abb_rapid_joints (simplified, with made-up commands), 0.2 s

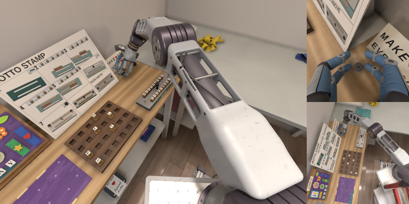R joints -21 77 37 37 74 -20, 933 409 20, -27 51 -82, 88 47 0, 33, tips 18 -25 147, 18 25 146, -18 25 147, -18 -25 147. Torso joints 430. Base. Head 2 52. Camera 278 193 578, 61 2 -79, 4 -100 0
MoveAbsJ [-21.2,77.4,37.3,36.5,73.8,-20.3], v10, fine, tool0;
g_MoveTo 33.4;
Set_thumb [18.4,-24.7,146.7];
Set_index [18.4,24.7,146.4];
Set_middle [-18.4,24.7,146.9];
Set_ring [-18.4,-24.6,146.9];
Set_torso [430.0];
Set_base [0.0,0.0,0.0];
Set_head [2.3,52.1];

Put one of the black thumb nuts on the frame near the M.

MoveAbsJ [-21.2,78.0,37.5,36.6,73.1,-20.8], v50, fine, tool0;
g_MoveTo 23.0;
Set_thumb [18.4,-17.6,146.7];
Set_index [18.4,18.2,146.4];
Set_middle [-18.4,17.2,146.9];
Set_ring [-18.4,-16.9,146.9];
Set_head [2.4,52.1];
